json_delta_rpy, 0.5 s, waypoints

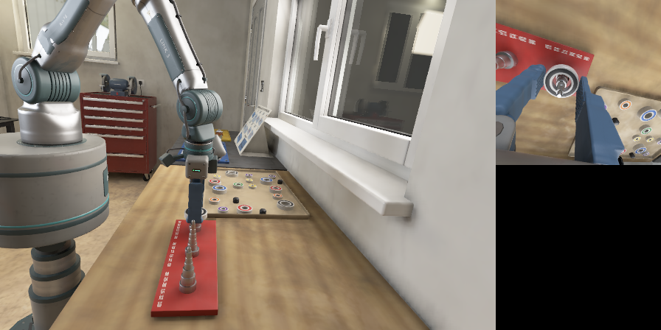R 342 -408 863, 4 9 -99, 39 91 10, 54. Base. Camera 116 -991 1156, 51 81 -27, 86 -51 9

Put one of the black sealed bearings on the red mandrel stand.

{"arm": {"position": {"x": -0.1, "y": 0.2, "z": -4.4}, "rotation": {"roll": -0.1, "pitch": -0.1, "yaw": 0.0}, "grip": 0.49}, "base": {"forward": 0.0, "left": -0.2, "turn_left": 0.0}}
